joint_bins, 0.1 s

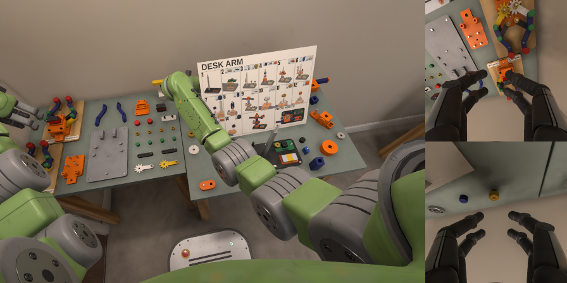R joints -23 30 15 52 124 75 119, 752 -59 72, 69 -27 -67, 36 93 -1, 42, tips 18 -29 147, 18 29 146, -18 29 146, -18 -29 147. L joints 34 28 58 27 138 135 -11, 578 486 184, 16 -6 -99, 34 94 0, 30, tips 18 23 147, 18 -23 146, -18 -22 146, -18 23 147. Torso joints 692. Base. Camera 100 -10 721, 48 -9 -87, -19 -98 0

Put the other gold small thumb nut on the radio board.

128 128 128 128 128 128 128 85 128 128 128 128 128 128 128 128 128 128 128 128 128 128 128 128 128 128 128 62 128 128 128 128 128 128 128 128 128 128 128 128 128 128 128 128
